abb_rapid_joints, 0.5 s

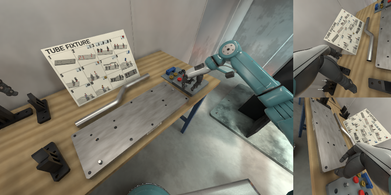R joints 59 48 -34 81 91 -84 -52, 537 -300 940, 0 1 -100, 33 94 1, 14, tips 15 26 124, 15 68 126, 7 43 74. L joints 80 94 -47 132 89 -75 30, 396 359 1098, 0 0 -100, -99 17 0, 96, tips 15 12 123, 21 -106 124, 4 -106 125. Torso joints 284. Base. Camera 155 -13 1337, 66 -11 -75, -17 -99 0
T_ROB_R: MoveAbsJ [58.7,48.5,-34.5,81.3,90.7,-84.4,-51.8], vmax, fine, tool0;
T_ROB_R: g_MoveTo 14.3;
T_ROB_R: Set_thumb [15.1,26.3,124.4];
T_ROB_R: Set_index [15.2,67.9,125.8];
T_ROB_R: Set_middle [6.7,43.3,74.2];
T_ROB_L: MoveAbsJ [80.2,94.0,-47.0,131.6,89.2,-75.3,30.5], vmax, fine, tool0;
T_ROB_L: g_MoveTo 96.0;
T_ROB_L: Set_thumb [15.2,12.0,123.1];
T_ROB_L: Set_index [21.2,-105.7,124.2];
T_ROB_L: Set_middle [4.1,-106.2,125.3];
Set_torso [283.8];
Set_base [0.0,0.0,0.0];

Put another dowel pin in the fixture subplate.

T_ROB_R: MoveAbsJ [67.6,43.7,-34.6,51.3,86.1,-84.0,-65.6], vmax, fine, tool0;
T_ROB_R: g_MoveTo 14.4;
T_ROB_R: Set_thumb [15.2,26.2,124.5];
T_ROB_R: Set_index [15.1,67.7,125.7];
T_ROB_R: Set_middle [6.6,43.4,74.4];
Set_base [0.0,-0.1,0.0];
